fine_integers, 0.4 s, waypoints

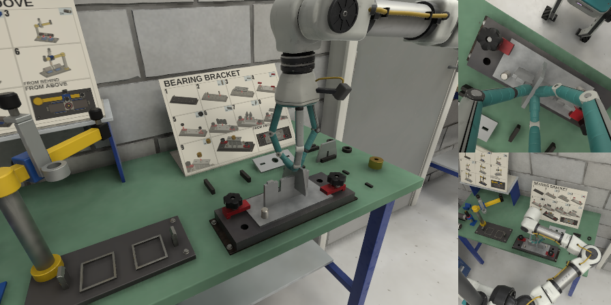R 510 -93 937, 0 -4 -100, 2 100 -4, 1, tips 0 -10 200, 4 3 198, -5 3 198. Base. Camera 142 244 1225, 80 -39 -46, -47 -88 -6
50979,-9312,93700,354,31389,-637,113,0,-1020,20020,416,294,19788,-481,287,19802,0,0,0

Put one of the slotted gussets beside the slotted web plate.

50915,-9285,92460,356,31379,-629,1688,0,1199,19131,-884,-1463,18909,825,-1366,18946,-18,-1,0
